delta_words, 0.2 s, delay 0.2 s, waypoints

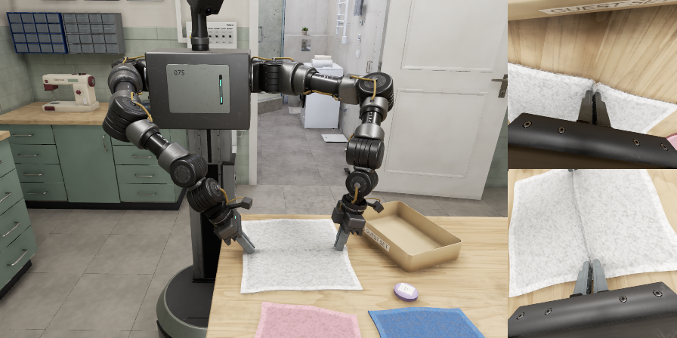R -6 610 859, 57 82 3, 6 0 -100, 6. L 251 612 876, -20 98 -2, 7 0 -100, 4. Camera 632, 0 39 92, 100 -1 0

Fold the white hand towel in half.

R right 2 up 72 near 26 tipaway 0 close 5 L right 1 up 71 near 27 tipaway 0 close 4
